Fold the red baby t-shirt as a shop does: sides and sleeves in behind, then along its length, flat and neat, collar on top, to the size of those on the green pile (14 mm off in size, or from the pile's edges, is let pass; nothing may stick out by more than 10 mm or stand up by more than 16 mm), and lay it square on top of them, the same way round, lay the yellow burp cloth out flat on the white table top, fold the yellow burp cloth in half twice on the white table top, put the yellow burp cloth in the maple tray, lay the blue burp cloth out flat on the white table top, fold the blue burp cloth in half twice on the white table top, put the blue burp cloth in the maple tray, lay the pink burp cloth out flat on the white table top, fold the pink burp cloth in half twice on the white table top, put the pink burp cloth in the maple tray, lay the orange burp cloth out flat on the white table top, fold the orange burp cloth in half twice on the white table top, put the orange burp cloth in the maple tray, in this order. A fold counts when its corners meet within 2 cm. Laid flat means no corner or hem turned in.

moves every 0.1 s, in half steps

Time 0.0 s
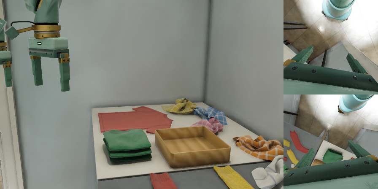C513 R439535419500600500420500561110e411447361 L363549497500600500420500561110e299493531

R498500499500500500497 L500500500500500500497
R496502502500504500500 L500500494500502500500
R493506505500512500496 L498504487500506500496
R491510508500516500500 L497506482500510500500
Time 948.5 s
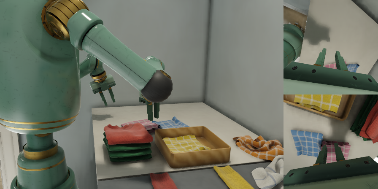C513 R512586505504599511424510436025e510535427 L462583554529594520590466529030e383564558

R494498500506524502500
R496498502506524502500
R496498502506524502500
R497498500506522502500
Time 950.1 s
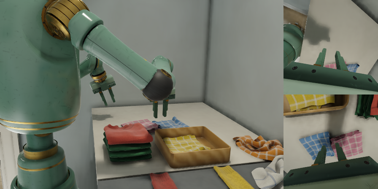C513 R522586512500599514406504467038e511535433 L462583554529594520590466529030e383564558

R564500551496496507500
R562506550496496507500
R563514546498496506500
R562524544499496504500
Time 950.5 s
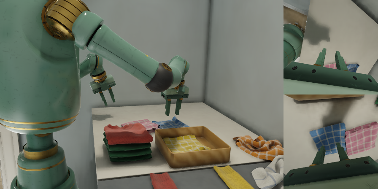C513 R536587523492599511407497463038e513532450 L462583554529594520590466529030e383564558

R555532544497496503500
R546532542497496503500
R535528533499498502500
R520516517
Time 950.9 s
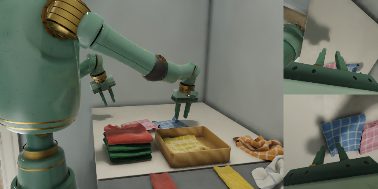C513 R546594532487599509408492461038e510527470 L462583554529594520590466529030e383564558

hold
hold
hold
hold
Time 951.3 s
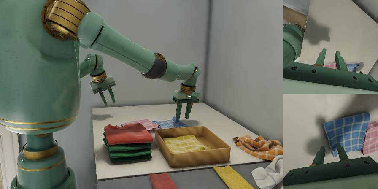C513 R547595532489599509408493461038e510526472 L462583554529594520590466529030e383564558

R497504500
R496508499498500499500
R496508499
R496508499
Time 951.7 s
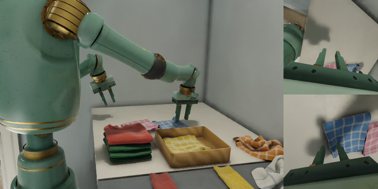C513 R547596532489599509408493461038e509527472 L462583554529594520590466529030e383564558

R496508499497500500500
R497508500
R498508499
R497508497
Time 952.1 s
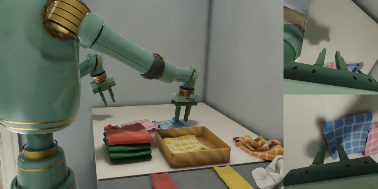C513 R546598532489599507408493461038e508527473 L462583554529594520590466529030e383564558

R497510497
R498510499
R500510500
R500508500
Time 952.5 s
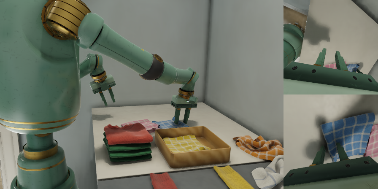C513 R546601532489599507408493461038e507527474 L462583554529594520590466529030e383564558

R500508500
R500508500
R500504500
hold
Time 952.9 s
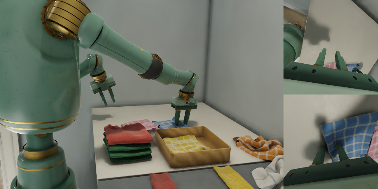C513 R546602532489599507408493461038e507527475 L462583554529594520590466529030e383564558

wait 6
R496500499500500500496
R494500498500500500492
R494500498
R495500496500500500496
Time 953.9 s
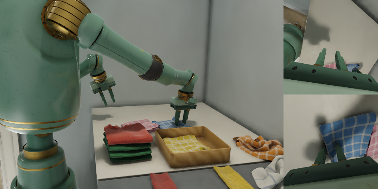C513 R545602532489599507408493461030e507528474 L462583554529594520590466529030e383564558

R495500496
R494500498500500500495
hold
R496500499500500500496
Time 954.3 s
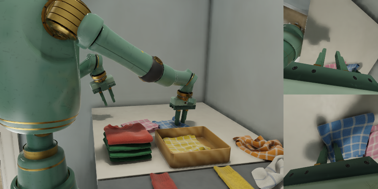C513 R544602531489599507408493461021e507529472 L462583554529594520590466529030e383564558

R494500498
R494500498500500500496
R494500498
R495500496500500500496
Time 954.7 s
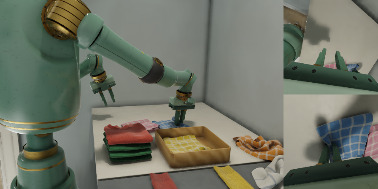C513 R543602531489599507408493461013e507530471 L462583554529594520590466529030e383564558

R495498496
R494498498500500500496
hold
R496500499
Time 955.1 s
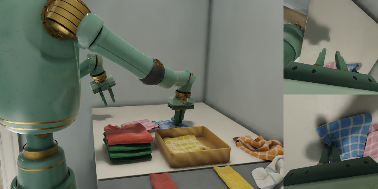C513 R542602531489599507408493461010e508531469 L462583554529594520590466529030e383564558

R496500499500500500495
R498500499500500500495
R500500500500500500495
R500498500500500500495
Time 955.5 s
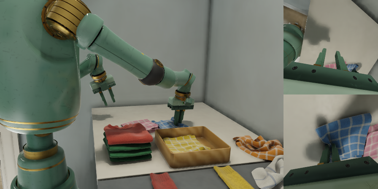C513 R542602531489599507408493461008e508531469 L462583554529594520590466529030e383564558

hold
hold
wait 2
R500488500
R500476500500500497500
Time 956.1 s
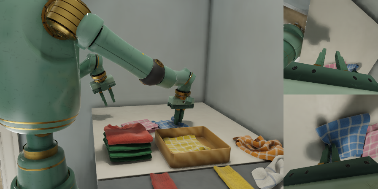C513 R542600531490599507408493461008e508531468 L462583554529594520590466529030e383564558

R500466500
R500464500498502499500
R501468498498502499500
R500474500500502497500
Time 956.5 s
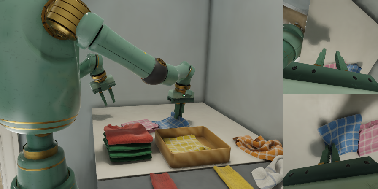C513 R542594530492599506408495462008e510530465 L462583554529594520590466529030e383564558

R500484500
hold
hold
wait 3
R499498502
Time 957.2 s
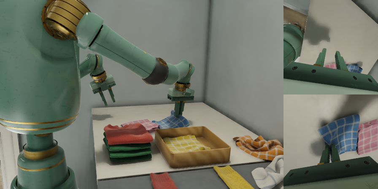C513 R542592531492599507407495463008e510530464 L462583554529594520590466529030e383564558

hold
hold
hold
R500504500 L500504500e500506494
R501518498499500502500e498526506 L500518500e499522483
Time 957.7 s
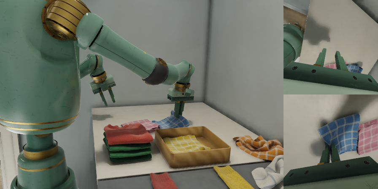C513 R542593531492599507407495463008e510530465 L462584554530594520590466529030e383564558

R501532498e496548505 L498532499e499540473
R500536500e500554500 L498536499e500546466
R499524502e501542498 L500524500e501538462
R500508500e498522499 Le501520462
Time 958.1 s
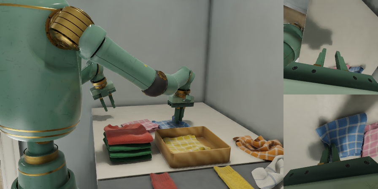C513 R542600531492599506407495463008e510540465 L462591554529594519590466529030e382573551

hold
hold
hold
hold
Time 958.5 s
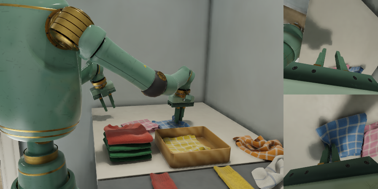C513 R542599531492599506407495463008e510541465 L462591554529594519590466529030e382574548

L500500500
hold
R496500499497500497500
R493502496494500498500
R492502494494500500500
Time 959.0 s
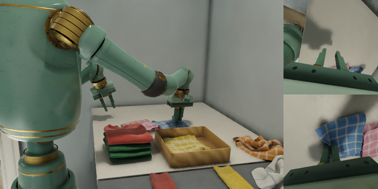C513 R542600530493600504407495463008e510541466 L462591554529594520590466529030e382574548

R492502494494500500500
hold
R498500499
hold
hold
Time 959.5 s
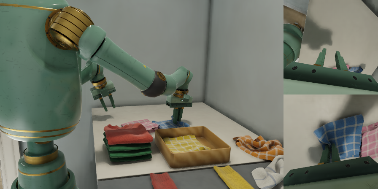C513 R541600530493600501407494463008e509541466 L462591554529594520590466529030e382574548

R498500499502500494500
R497502500505500488500
R496504499506498487500
R496504499505498488500
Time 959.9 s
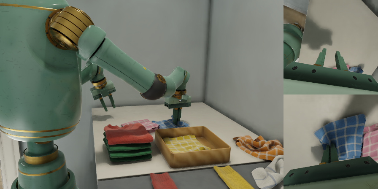C513 R540600530500600504407501462003e509543462 L462591554529594520590466529030e382574548

R497502500504500493500
hold
hold
hold
R502500501500500497507
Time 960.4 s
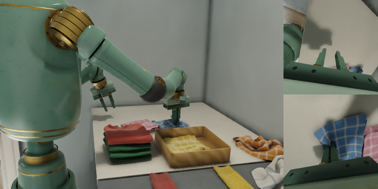C513 R540601530503600506408505462003e509544460 L462591554529594520590466529030e382574548

R505500504501500496519
R506500505502500494500
R507500504502498494514
R510500503
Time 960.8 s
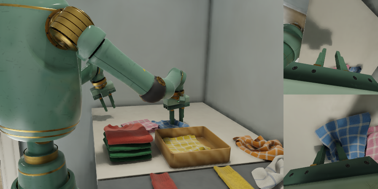C513 R541601531507600507408509462036e509544460 L462591554529594520590466529030e382574548

R512500505499500502510
R512500505499500504500
R510500503499500504500
hold
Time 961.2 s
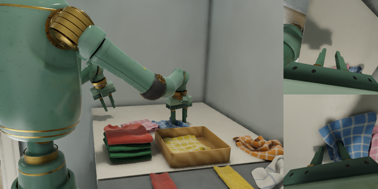C513 R544601531505600506408507461046e509543464 L462591554529594520590466529030e382574548

hold
hold
R500502500497500503500
R500502500495500509500
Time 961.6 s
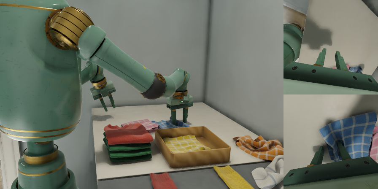C513 R544601531504600506408506462046e509542465 L462591554529594520590466529030e382574548

R500500500495500512500
R500500500495502512500
R498502499496502515500
R500502500496500515500
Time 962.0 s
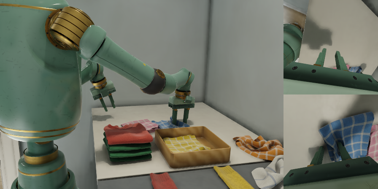C513 R544602531493600501408494462046e509539470 L462591554529594520590466529030e382574548

R499500502497500510500
R499500502
R500502500
R498504499
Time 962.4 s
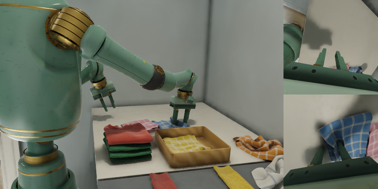C513 R544602532489599500408489462046e509537474 L462591554529594520590466529030e382574548

R500506500
R500508500
R498500499
hold
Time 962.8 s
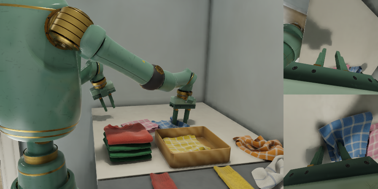C513 R544602532489599500408490463046e509537474 L462591554530594520589466529030e382574549

R500500500
hold
hold
hold
R500500500500500500495
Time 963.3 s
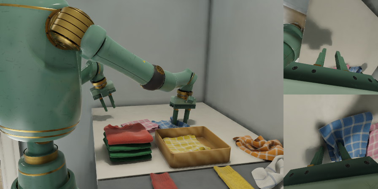C513 R544602532489599500408490463046e509537474 L462591554529594520590466529030e382574548

R503500500500500500490
R504500501
R505500504500500500495
R503500503
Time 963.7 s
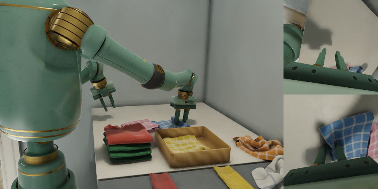C513 R545602532489599500408489463030e509536475 L462591554529594520590466529030e382574548

R504500501500500500496
R507500501
R506500502500500500495
R504500501
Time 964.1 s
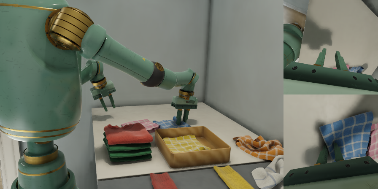C513 R546603532488599500408489463021e508534477 L462591554529594520590466529030e382574548

R504498501
R504498501
hold
hold
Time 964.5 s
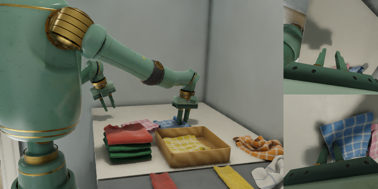C513 R547602533488599500408489463021e508533478 L462591554529594520590466529030e382574548

hold
R500480500502498494508
R503462500505500488500
R501466498503508490500
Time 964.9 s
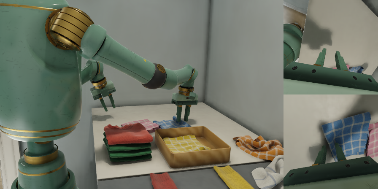C513 R548597533494600502407495463029e510535473 L462591554529594520590466529030e382574548

R496480499501514496500
R494486500500520497500
R492486501500524497500
R489486501500524497500
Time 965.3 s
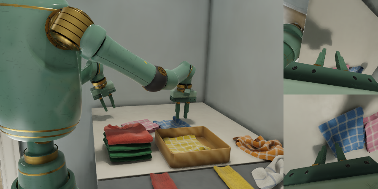C513 R546594533497600503402498478029e510537470 L462591554529594520590466529030e382574548

R485486503498526499500
R482488503497528497500
R477490502498528496500
R476492501500528497500
